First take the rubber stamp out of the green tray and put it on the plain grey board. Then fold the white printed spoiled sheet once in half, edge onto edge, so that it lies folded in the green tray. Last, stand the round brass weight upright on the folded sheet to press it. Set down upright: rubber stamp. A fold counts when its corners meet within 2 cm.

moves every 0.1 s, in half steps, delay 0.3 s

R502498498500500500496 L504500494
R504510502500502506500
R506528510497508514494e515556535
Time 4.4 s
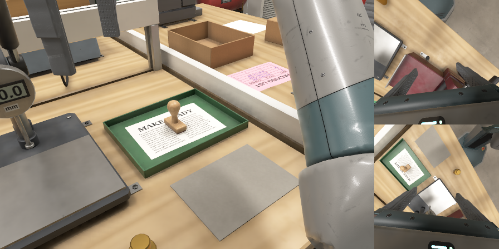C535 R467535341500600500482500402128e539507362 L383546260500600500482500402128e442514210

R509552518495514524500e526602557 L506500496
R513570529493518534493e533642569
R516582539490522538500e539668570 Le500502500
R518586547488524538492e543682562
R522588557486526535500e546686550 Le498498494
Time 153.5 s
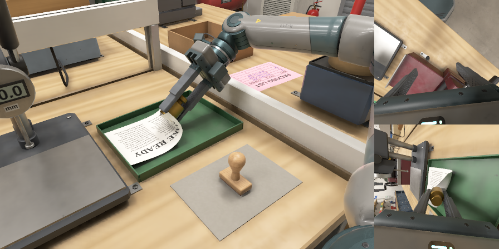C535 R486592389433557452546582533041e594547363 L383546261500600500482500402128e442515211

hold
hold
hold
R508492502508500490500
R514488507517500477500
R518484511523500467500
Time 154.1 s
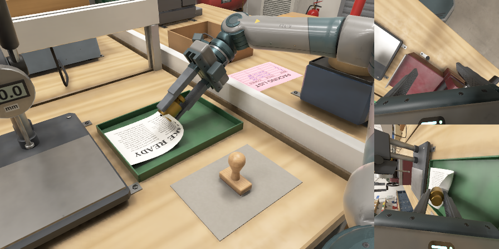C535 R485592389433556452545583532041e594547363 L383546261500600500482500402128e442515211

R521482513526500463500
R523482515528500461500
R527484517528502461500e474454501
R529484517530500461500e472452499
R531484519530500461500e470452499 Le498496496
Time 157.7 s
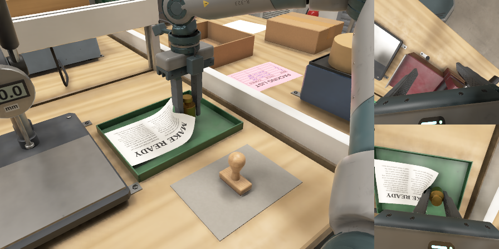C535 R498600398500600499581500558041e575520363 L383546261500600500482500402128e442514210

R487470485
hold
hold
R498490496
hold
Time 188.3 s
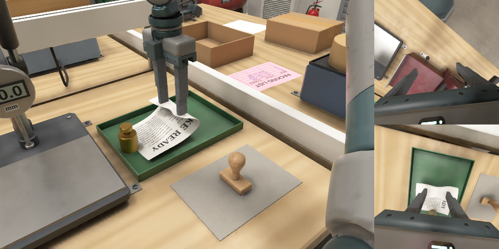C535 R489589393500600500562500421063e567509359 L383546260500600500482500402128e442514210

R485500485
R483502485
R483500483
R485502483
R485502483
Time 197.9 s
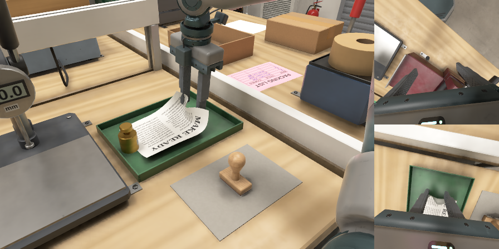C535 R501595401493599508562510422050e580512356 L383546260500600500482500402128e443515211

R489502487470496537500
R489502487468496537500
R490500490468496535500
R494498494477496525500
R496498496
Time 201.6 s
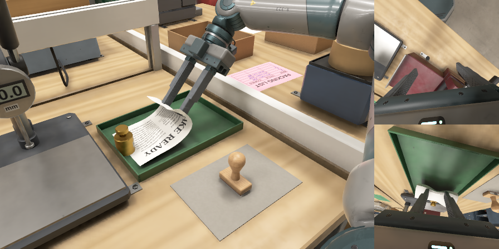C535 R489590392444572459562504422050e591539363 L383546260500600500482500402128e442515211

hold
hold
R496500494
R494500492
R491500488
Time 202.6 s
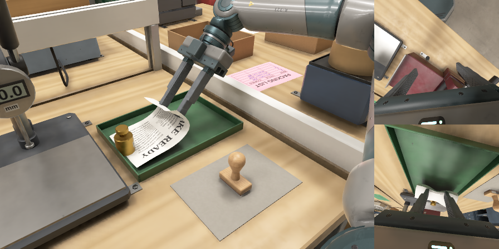C535 R488590391444572459562504422050e591539363 L383546260500600500482500402128e442514210

R489500485
R491500488
R492502490
R494502492498500500500
hold
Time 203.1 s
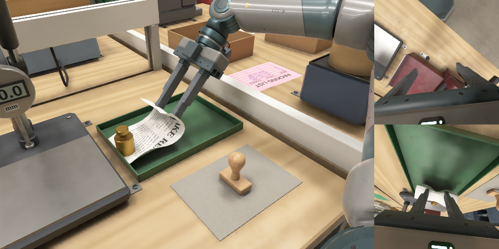C535 R485591389444572459562504422050e590539363 L383546260500600500482500402128e442514210

hold
hold
hold
hold
hold
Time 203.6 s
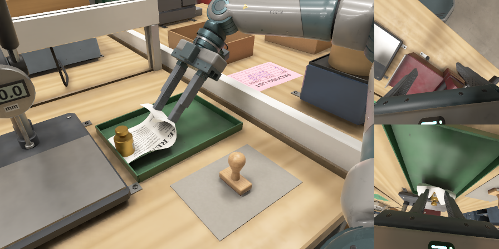C535 R484591388444572459562503422050e590539364 L383546260500600500482500402128e442514210

R510484504504500494500
R520470511509500488500
R529454519515502483500
R535444524519502479500e488464493
R537442526519502477500 Le500504504
R537444526519500477500 Le500502500
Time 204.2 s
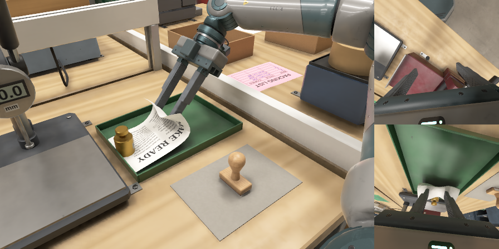C535 R486589389446574460562503422050e590538363 L383546261500600500482500402128e442514210

R531458521519492485500
R523470515518482493500
R516482509520470503500
R514488507520462507503
R512492505522456511500
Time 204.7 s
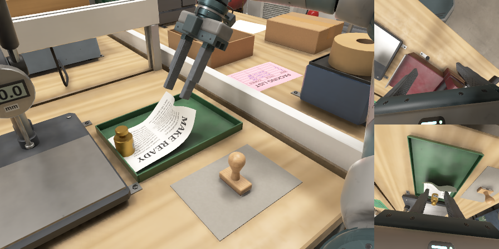C535 R492579394457585470563505423050e588531362 L383546260500600500482500402128e442514210

R510492502522454511500
R510492502522454511500
R510492502522454511500
R510494504521454513500
R510494504521452513503e493528512
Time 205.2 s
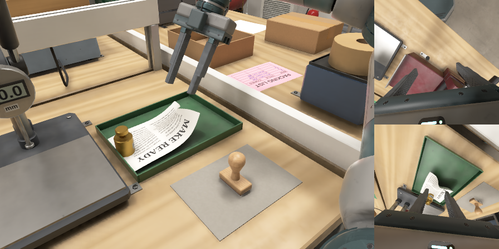C535 R494578396461587471580517443053e587532363 L383546260500600500482500402128e442514210

R510494504521452513500e493530514 Le502504502
R512494505522452511500
R510494504522454511500
R510494502522454511500
R510496502521454513500
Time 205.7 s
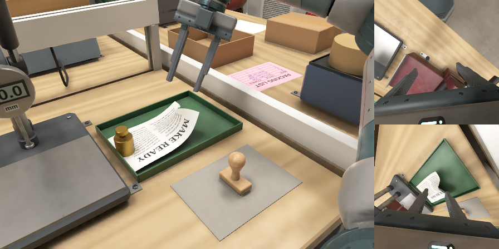C535 R496577397462588472592531474056e587536364 L383546261500600500482500402128e442515211

R512496505521454513500
R512496505521454513503
R512496505522454511500
R510494504522452511500
R510494504522452511500
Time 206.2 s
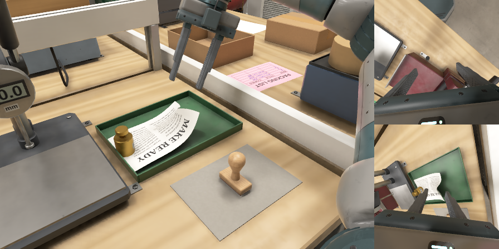C535 R498576399464589473591540511059e586540366 L383546260500600500482500402128e442514210

R510494504522452511500
R510494504522456511500
R508496502516468509500
hold
hold
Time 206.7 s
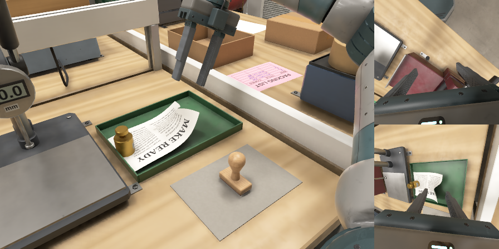C535 R499576400465590475579543545059e586543367 L383546260500600500482500402128e442514211

hold
hold
hold
R494510490494500508495
R487524481489500516488
R481538475483500523500
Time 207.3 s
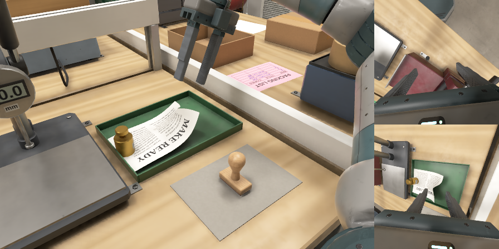C535 R500576400466591475574542552059e586543367 L383546260500600500482500402128e442514211

R477546471483500527496e528538493
R475550469483500525500
R473550469487500519500
R471548471491500514500
R473544475
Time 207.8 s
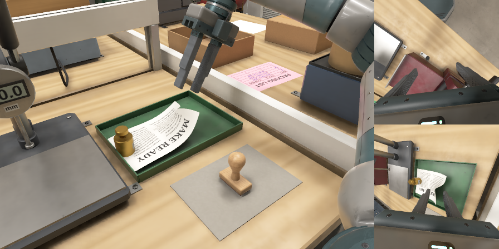C535 R497581398457585469569553549043e589547366 L383546260500600500482500402128e442514211

R475538477
R481530483500500500497
R485526485500500500500
R487522487
hold
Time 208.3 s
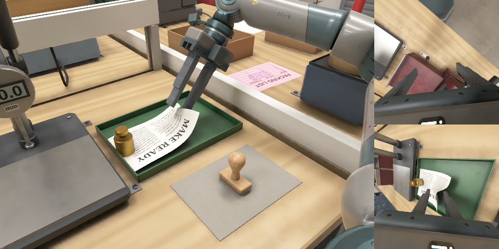C535 R492590393450579464564562546043e592551365 L383546260500600500482500402128e442515211

hold
hold
R500498496500500500460
hold
hold
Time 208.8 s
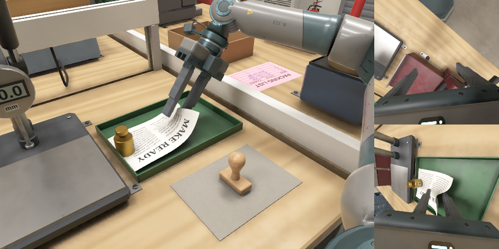C535 R489595391450579464564562546040e592551365 L383546260500600500482500402128e442515211

hold
hold
hold
R500498496
hold
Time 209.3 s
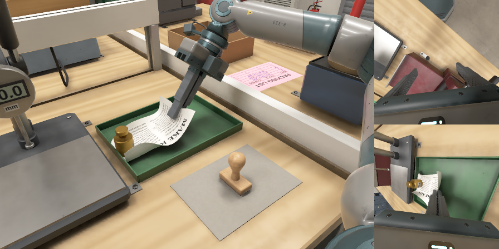C535 R489595391450579464564562545002e592551365 L383546261500600500482500402128e442515211

hold
hold
hold
hold
hold
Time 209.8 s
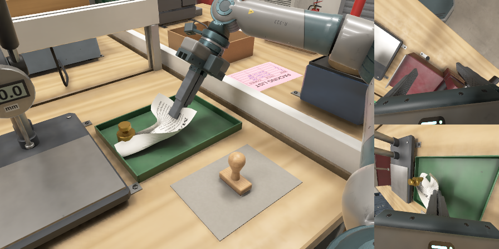C535 R490595391450579464564562546002e592551365 L384546260500600500482500402128e442515211

hold
hold
hold
R504494500500500500512
R506490502500500500534
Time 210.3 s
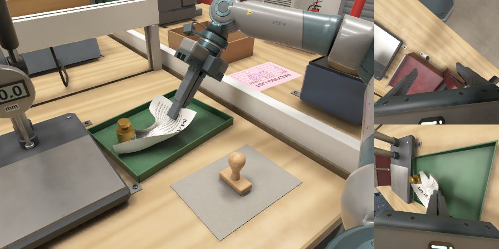C535 R489595390450579464564562546002e592551365 L383546260500600500482500402128e442515211

R508488502
R510486502500500500507
R514478507502500498500
R520468511502500498508
R523454513504500494500
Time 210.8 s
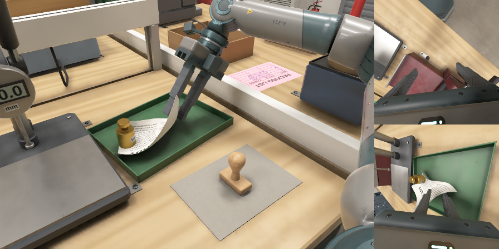C535 R489594391450579464564562545036e592551365 L383546260500600500482500402128e442515211

R523446513506500490503
R520446509515500481500e476484511
R512450505521500471503
R504452500528500463500
R500454498528500461503
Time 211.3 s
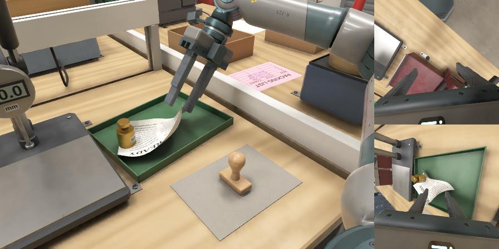C535 R493588393452580465566559546054e592549365 L383546261500600500482500402128e442515211

R498456496528500459500e435464521
R498460496528500463500e439456515 Le500502502
R498472496519500473500e454462510
R498482496e472478505
R500492496504500494500e486492503 Le500502500
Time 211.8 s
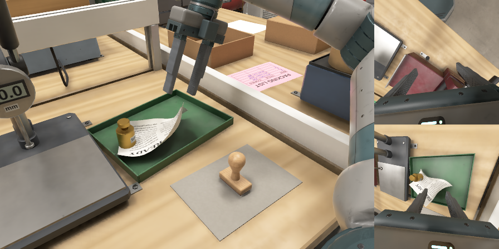C535 R494579394471593479576536554060e583544368 L383546260500600500482500402128e442514210

R502496498e494500502
Le498494492
hold
hold
hold
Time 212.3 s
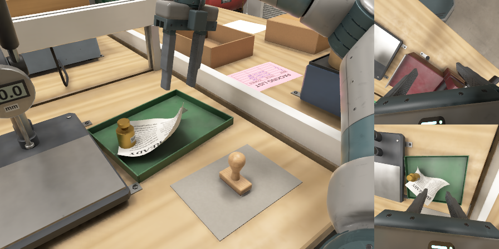C535 R493576394483598487580521557060e578539369 L383546261500600500482500402128e442515211

hold
R486498491502500498500e484490503
R471500485504500496504e472480505
R449502476506500492500e449480512
R433504471508500490506 Le498500498
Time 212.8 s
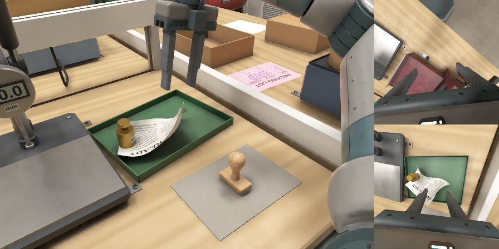C535 R493576394483598487580521557060e578539369 L383546260500600500482500402128e442514210

R427508469509500488500 Le498496494
R429508469509500488500e417510526
R431510467508500490500e425488515
R429516465508500490500e430462503 Le500504502
R428522459508500490500
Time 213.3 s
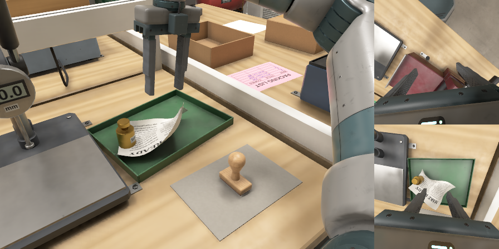C535 R484577390488599491581515557066e569536371 L383546260500600500482500402128e442514210

R426528453508500490500
R430528453506500492500
R440526461506500494500
R457520470504500496500
R475510481
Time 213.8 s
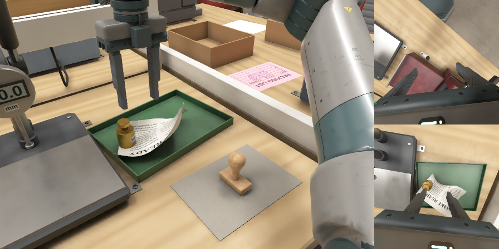C535 R469581382497600498581503558066e553526371 L383546260500600500482500402128e442514210

hold
hold
hold
hold
R502512498500500500497
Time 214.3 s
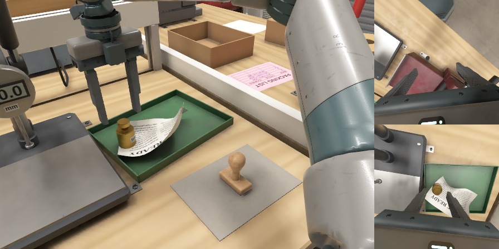C535 R462584378500600500582500558066e547521370 L383546261500600500482500402128e442514210

R504528498500500500493
R504544498
R504552498
R504552496
R504548496500500500497
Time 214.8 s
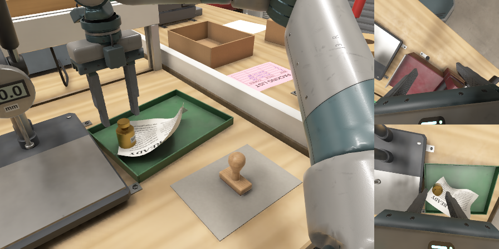C535 R462587378500600500581500558059e547522370 L383546260500600500482500402128e442514210

R502540496
R502534496
R502522498
hold
hold
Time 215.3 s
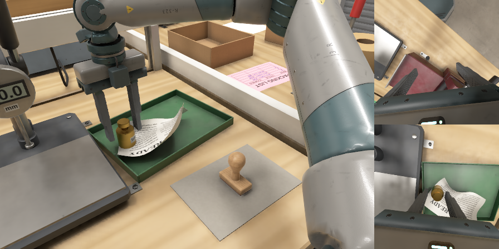C535 R462596378500600500581500558056e547527372 L383546261500600500482500402128e442514210

R502498498500500502469
hold
hold
R502498496500500500500
hold
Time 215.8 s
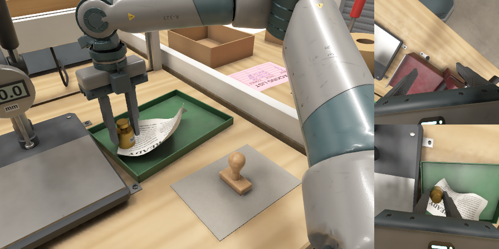C535 R462599378500600500581500558041e547528373 L383546261500600500482500402128e442514210

hold
hold
R502482498
R502466498
R500438498
R502414500
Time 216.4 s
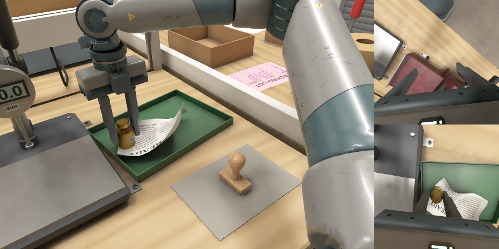C535 R462599378500600500581500558041e547528373 L383546260500600500482500402128e442514210

R511396513e499464484
R525394533 Le500504502
R541418562
R556448589
R568476605
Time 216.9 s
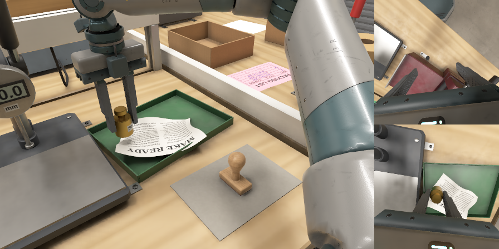C535 R462589379500600500581500558041e548524371 L383546260500600500482500402128e442514210

R573490615
R575498617e524526507
R577504615e518512501 Le500504504
R573522607e516520505
R570544597e518536509
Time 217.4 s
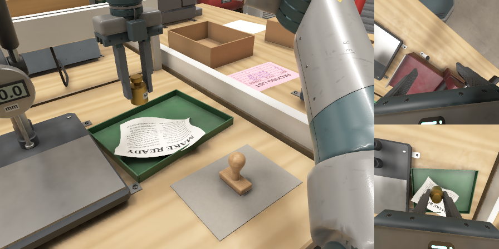C535 R472579395499600499581501558041e553526371 L383546261500600500482500402128e442514210

R561570579e521554513
R550584558
R532578535
R519562517
R510544504
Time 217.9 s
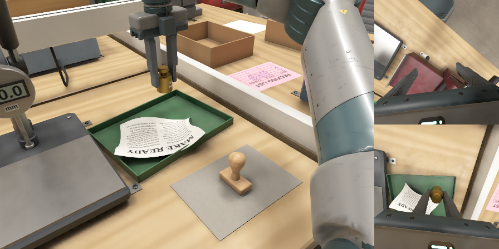C535 R485585415499600499581501558041e558532373 L383546260500600500482500402128e443515211

R506534498502500500517
R504520496
R502510496500500500500
hold
hold
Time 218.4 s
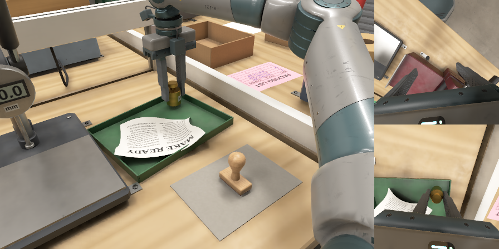C535 R489598420500600500581500558043e561539374 L383546261500600500482500402128e443515211

hold
hold
hold
R502474498
R502448496500500500504
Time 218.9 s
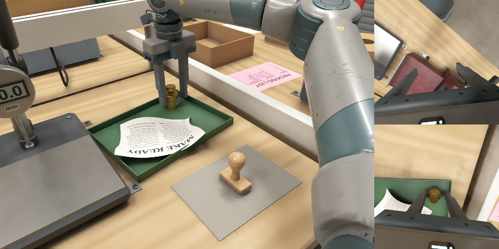C535 R489599420500600499582500558058e561540374 L383546261500600500482500402128e443515211

R502418494
R501404488500502500511
R499410480500512500500
R497424472500524500519
R495440466500536500500
R494450460500544500508e501442476
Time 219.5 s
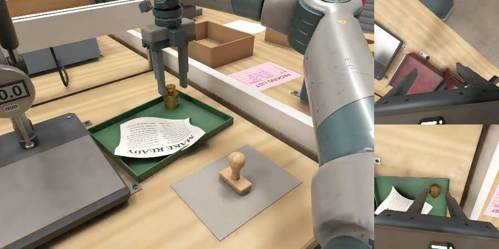C535 R489590420500600499582500558058e559535373 L383546261500600500482500402128e443515211

R494456456500548500500 Le498498496
R494458452500550500509
R494460452500550500500
R492462452500550500508
R492462452500550500500
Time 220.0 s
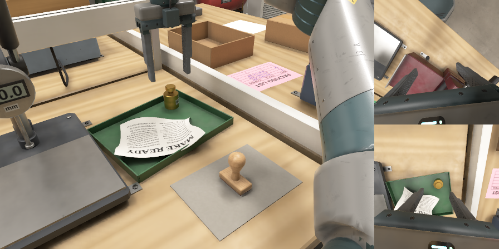C535 R487577413500600500594500535094e560523369 L383546261500600499482500402128e442514210

R492462452500552500508
R492462450500550502500
R494464454500548500500
R495472466500534500500
hold
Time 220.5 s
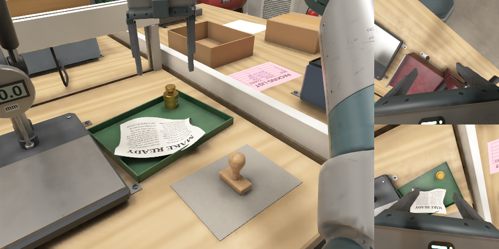C535 R486571405500600500600500505110e560516365 L383546261500600500482500402128e442514210

hold
hold
hold
hold
R499512482500492502497
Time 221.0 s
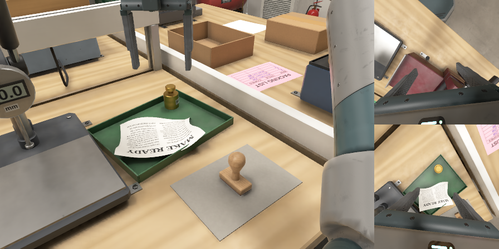C535 R485566400500600500599500484110e561511362 L383546260500600500482500402128e442514210

R495530468500482502500
R492552450500470500496
R491564440500464500492
R489570431500458500500
R489574429500458500497
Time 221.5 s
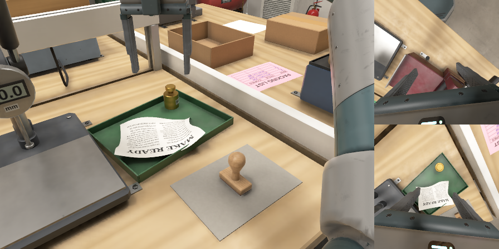C535 R484570396500600500600500490103e562513363 L383546260500600500482500402128e442514210

R491578436500462500500
R490584444498468500500
R492586460
R495582472498488502500
R497566484
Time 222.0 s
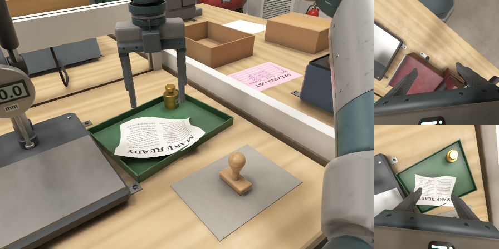C535 R482583385500600500599500514096e565518365 L383546260500600500482500402128e442514210

R500550490
R500534494
R500528496
R500524496
R500524496
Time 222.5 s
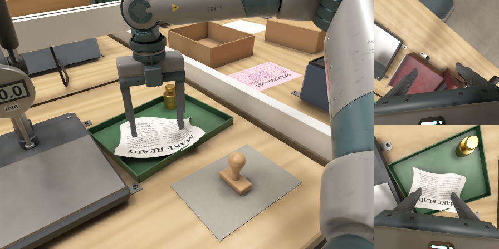C535 R481597381500600499598500522096e565525368 L383546261500600500482500402128e442514210

R500524496
R500520496
R502516496
hold
hold
